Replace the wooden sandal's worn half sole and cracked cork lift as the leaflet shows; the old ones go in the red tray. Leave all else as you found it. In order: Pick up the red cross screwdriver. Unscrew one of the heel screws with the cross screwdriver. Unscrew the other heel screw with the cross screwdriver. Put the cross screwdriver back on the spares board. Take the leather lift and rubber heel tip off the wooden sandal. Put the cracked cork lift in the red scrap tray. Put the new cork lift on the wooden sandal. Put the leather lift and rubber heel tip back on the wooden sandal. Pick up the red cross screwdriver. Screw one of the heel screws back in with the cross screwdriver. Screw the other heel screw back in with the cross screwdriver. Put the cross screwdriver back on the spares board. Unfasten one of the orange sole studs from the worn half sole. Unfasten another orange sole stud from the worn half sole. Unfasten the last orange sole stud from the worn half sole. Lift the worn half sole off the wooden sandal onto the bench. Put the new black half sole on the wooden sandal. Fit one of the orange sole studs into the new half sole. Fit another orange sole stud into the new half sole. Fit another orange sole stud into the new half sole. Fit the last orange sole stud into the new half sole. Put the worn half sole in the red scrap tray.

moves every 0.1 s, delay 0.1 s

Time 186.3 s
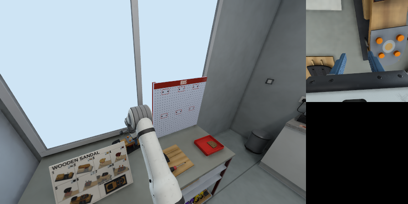C525 R460676419510599506446500584052e484560349

R558511469503503494500
R558510466503503494500
R556510463503503494500
R555509462503502494500
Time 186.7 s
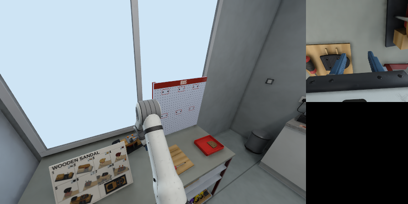C525 R484680407517598510449500586052e493551345

R554509461503502495500
R553508459502502495500
R551508457502502495500
R549507458502502495500
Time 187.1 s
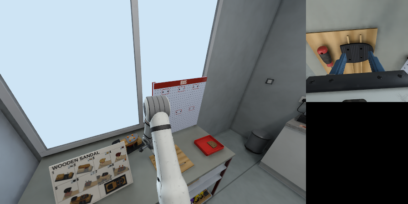C525 R506684392524596514451500587052e501545342

R544507461
R537505467501501497500
R526504476501501498500
R517503484
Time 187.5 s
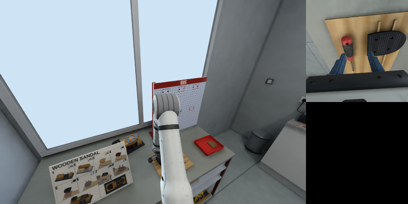C525 R524687376529595516453500588052e510542340

R509502492
hold
hold
hold
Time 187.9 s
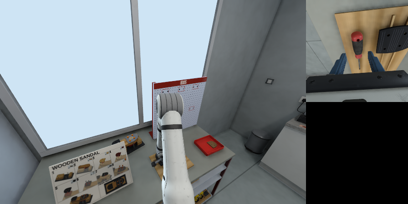C525 R529688372530594516454500589052e512542340

R499506500500500499497
R498513501
R497521501500501500500
R497524502500501500497
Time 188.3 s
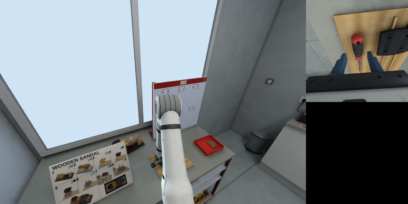C525 R528691372531594516454500589049e512544342

R498524501
R499521501500500500500
R500517500
R500513500
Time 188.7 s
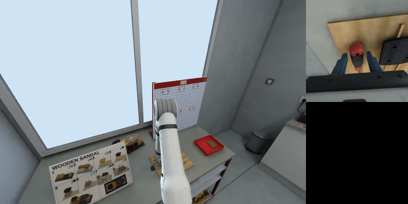C525 R527700372531594515455500589046e510552350

R500507500
R500502500500500500503
hold
R500500499500500500497
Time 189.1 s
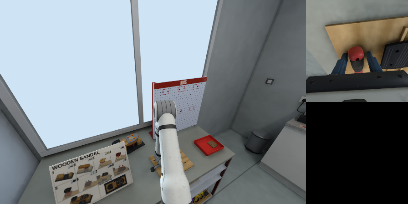C525 R527703372531594515455500589046e510555353

R500500500500500500497
hold
R500499500500500500497
hold
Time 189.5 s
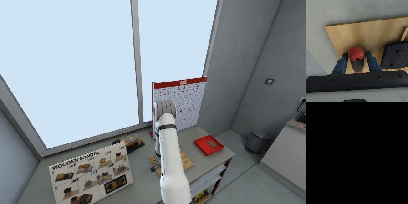C525 R527703372531594515455500589046e510555353

hold
R500500500500500500497
R500500500500500500497
R500500500500500500497
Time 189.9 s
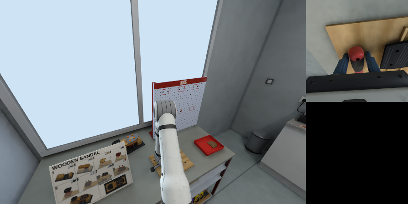C525 R527703372531594515455500589039e510555353

R500500500500500500497
R500500500500500500497
R500500500500500500497
R500500500500500500497
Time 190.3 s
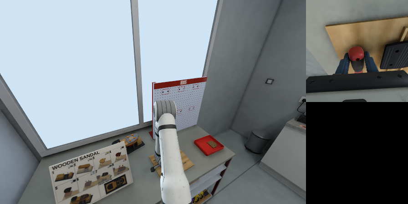C525 R527703372531594515455500589033e510555353

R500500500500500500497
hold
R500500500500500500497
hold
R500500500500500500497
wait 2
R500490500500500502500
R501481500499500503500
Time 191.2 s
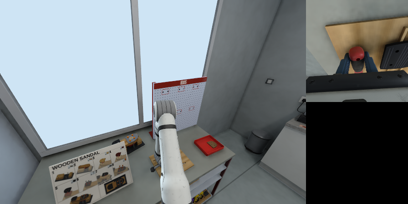C525 R527703372531594515455500589033e510555353

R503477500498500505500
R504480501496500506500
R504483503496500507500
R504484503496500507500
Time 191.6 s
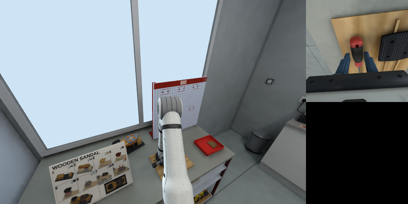C525 R528695373524596512455500589034e514548346

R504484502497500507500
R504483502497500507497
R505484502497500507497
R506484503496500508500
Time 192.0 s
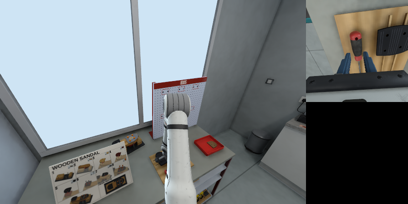C525 R530688374514599507455500589028e519542340

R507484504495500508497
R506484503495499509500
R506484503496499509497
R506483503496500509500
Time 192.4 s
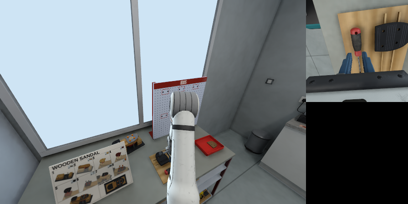C525 R533682375503600501455500589021e525539336

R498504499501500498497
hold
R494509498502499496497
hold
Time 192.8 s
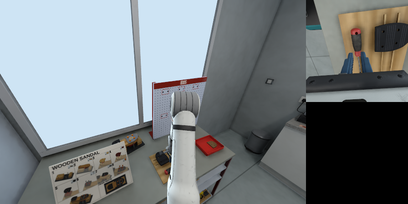C525 R533682375503600501455500589015e526539335

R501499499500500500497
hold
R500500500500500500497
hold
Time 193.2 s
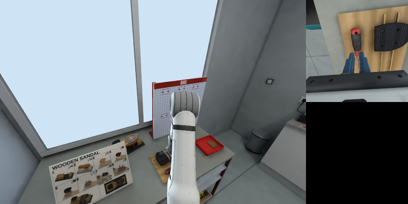C525 R533682375503600502455500589008e525538335

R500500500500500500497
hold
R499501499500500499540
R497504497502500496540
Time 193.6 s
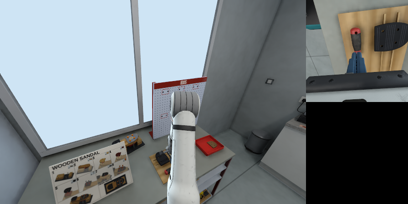C525 R533682375503600502455500589000e525539335

R493507495504500492540
R492508495505500490540
R492507496505500490538
R494506497505500490500
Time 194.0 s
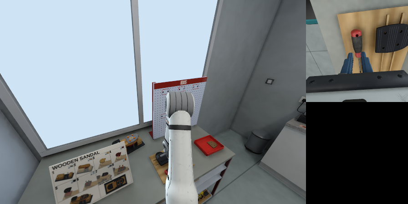C525 R530684373514599507454501589023e521539336

R493506497505500490500
R493507496505500490500
R493506497505500492506
R495504498503500495500
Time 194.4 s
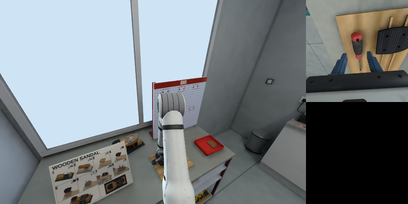C525 R527687372528595513454501589051e514541339

hold
hold
hold
R501506501501499500497
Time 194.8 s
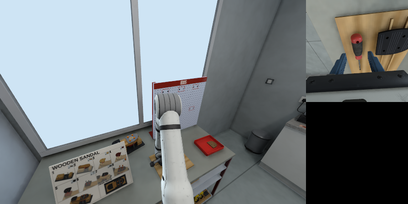C525 R526688371530594515454501589052e511542340

R501513502
R501521502
R501523502500500500497
R501523501
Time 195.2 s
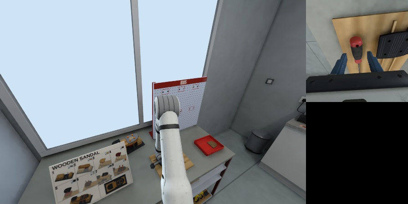C525 R527694372530594516453500589046e511546344

R500521500
R500518500
R500513500
R500507500
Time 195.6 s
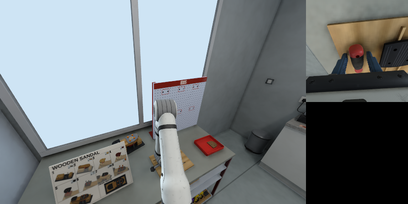C525 R527702372530594516453500588046e510554351

R500502500500500500503
hold
R500500500500500500497
hold
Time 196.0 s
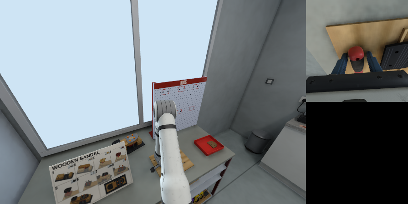C525 R527703372530594516454500589049e510555353

R500500499500500500497
R500499499500500500497
hold
hold
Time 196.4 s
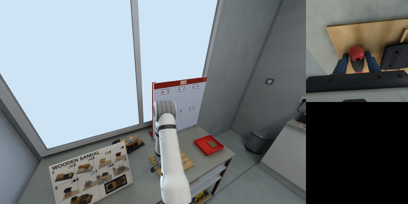C525 R527703372530594516453500588043e510555353

hold
hold
hold
R500500500500500500497
hold
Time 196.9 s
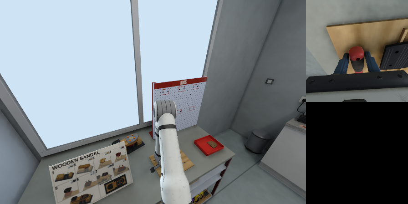C525 R527703372530594516453500588040e510555353

R500500500500500500497
hold
R500500500500500500497
hold
R500500500500500500497
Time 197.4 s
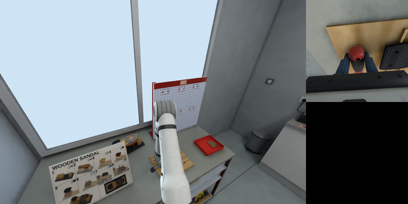C525 R527703372530594516453500588033e510555353

hold
R500500500500500500497
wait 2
R500490500500500501500
R501481501499500503500
R503478501498500505500
R504481501497500506500
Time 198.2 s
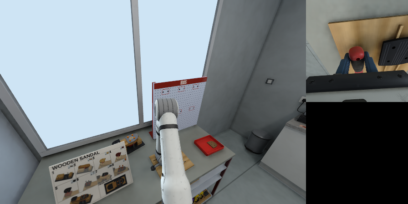C525 R527698372528595515453499588033e511552350

R504484502496500506500
R503484502496500506500
R503484502497500507500
R504483502497500506500
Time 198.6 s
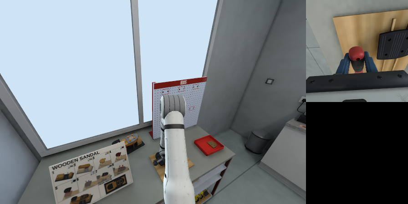C525 R529692373519598510454500589033e516545344

R505484502497500506500
R506484503496500507500
R507484504496499508500
R507483504496499509500
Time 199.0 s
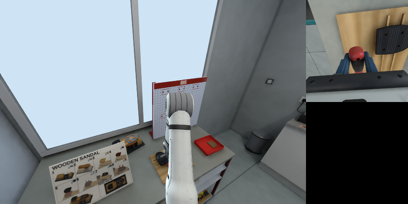C525 R531685374510599505454500589033e521541338

R506484503496500509500
R506484504496500508500
R507484503495500508500
R513476506492500514500
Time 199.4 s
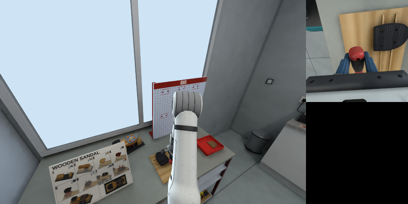C525 R533679376498600500454500589033e527538334

R521465510487500524500
R526460514484499531500
R527464514483499534500
R523474512483500534500
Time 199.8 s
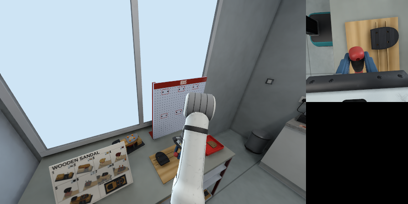C525 R541665380465592482453500588033e537539333

R520483510483500534500
R515491507483500531500
R510498504484500528500
R504502501488500522500
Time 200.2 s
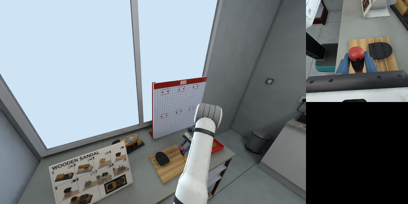C525 R548659384430562464453499589033e554556344

R501504499492500516500
R500503499495500509500
hold
hold
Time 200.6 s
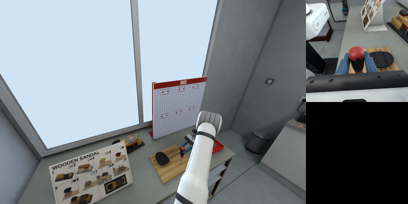C525 R549660384420543458454499589033e562570351

hold
hold
R500502500
R500504500
R500505500
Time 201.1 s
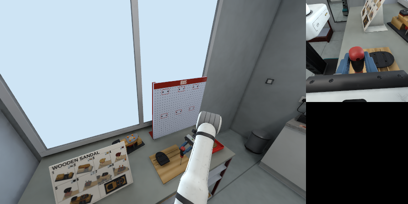C525 R549660384420543458454500589033e562570351

R500505500
R500505500
R500500500
hold
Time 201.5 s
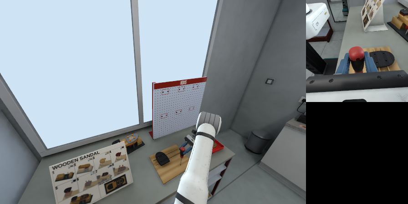C525 R550661384420543458454500589033e562571352

hold
hold
hold
hold
R500502500
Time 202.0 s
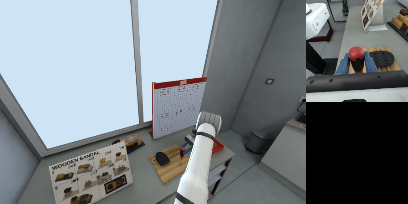C525 R549661384420543458454500589033e562571351

R500503500
R500504500501500498500
R501504500503500494500
R502505501506500489500
R502506502508500484500
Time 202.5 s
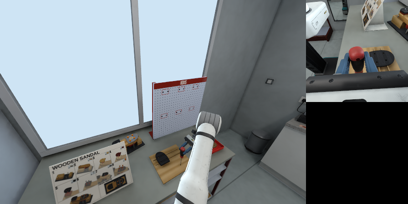C525 R550662384421545459454500589033e562570351

R503507502511500479500
R504507502513500475500
R505507503514500474500
R505506503514500473500
